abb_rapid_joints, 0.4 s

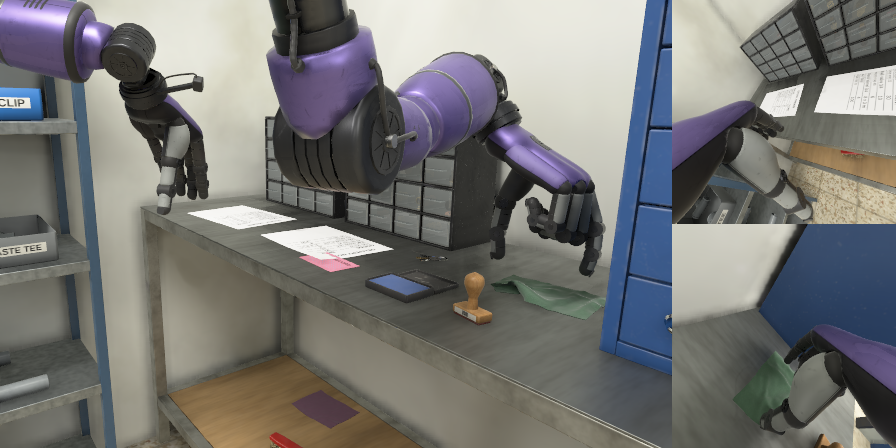R joints 19 8 24 84 -37 -102 83, 596 -778 951, 0 2 -100, -45 -89 -2, 89, tips 26 2 218, 26 158 219, 11 76 130, -17 70 115, -37 68 104. L joints 63 13 -92 87 25 -74 85, 764 -25 1007, 0 0 -100, -100 0 0, 168, tips 26 19 216, 37 -182 218, 7 -183 219, -22 -184 213, -49 -181 180. Torso joints 796. Camera -349 -502 1207, 97 11 -22, 11 -99 1
T_ROB_R: MoveAbsJ [18.8,8.4,24.1,84.3,-36.9,-102.4,82.6], vmax, fine, tool0;
T_ROB_R: g_MoveTo 88.8;
T_ROB_R: Set_thumb [26.3,2.1,217.6];
T_ROB_R: Set_index [26.4,157.8,219.2];
T_ROB_R: Set_middle [10.6,76.5,130.0];
T_ROB_R: Set_ring [-16.9,70.0,115.1];
T_ROB_R: Set_little [-37.3,68.4,103.9];
T_ROB_L: MoveAbsJ [62.6,13.3,-92.2,87.2,25.3,-74.5,85.2], vmax, fine, tool0;
T_ROB_L: g_MoveTo 168.0;
T_ROB_L: Set_thumb [26.4,18.6,216.2];
T_ROB_L: Set_index [36.8,-182.5,218.3];
T_ROB_L: Set_middle [7.0,-183.1,219.2];
T_ROB_L: Set_ring [-21.9,-183.9,212.8];
T_ROB_L: Set_little [-49.0,-180.8,180.0];
Set_torso [796.0];

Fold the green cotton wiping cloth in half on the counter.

T_ROB_R: MoveAbsJ [14.9,9.2,21.8,88.7,-32.8,-98.7,76.4], vmax, fine, tool0;
T_ROB_R: g_MoveTo 59.5;
T_ROB_R: Set_thumb [26.3,22.0,217.6];
T_ROB_R: Set_index [26.4,136.0,219.3];
T_ROB_R: Set_middle [11.2,75.9,130.6];
T_ROB_R: Set_ring [-17.0,70.1,114.3];
T_ROB_R: Set_little [-36.9,68.3,104.0];
T_ROB_L: MoveAbsJ [62.6,13.3,-92.2,87.2,25.3,-74.4,85.2], vmax, fine, tool0;
